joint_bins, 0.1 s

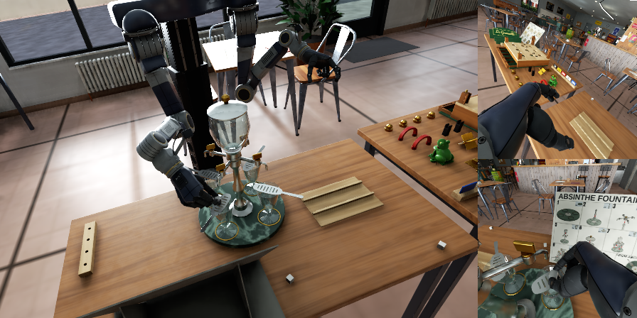R joints 1 30 31 80 25 -76 -4, 601 -261 171, 17 58 -80, 96 -28 1, 5, tips 16 32 124, 16 59 126, 7 45 65, -10 42 57, -22 41 52. L joints -24 3 67 134 29 -80 41, 431 325 313, 67 -46 -58, -57 -82 0, 85, tips 15 4 124, 24 -96 126, 7 -96 125, -10 -40 66, -21 -39 59. Torso joints 593. Base. Camera 1172 -470 765, -70 37 -61, 53 84 -10

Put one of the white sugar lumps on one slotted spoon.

128 129 128 126 128 128 127 0 128 128 128 128 128 128 128 128 128 128 128 128 128 128 128 128 128 128 128 128 128 128 224 128 128 128 128 128 128 128 128 128 128 128 128 128 128 128 128 128 128 128
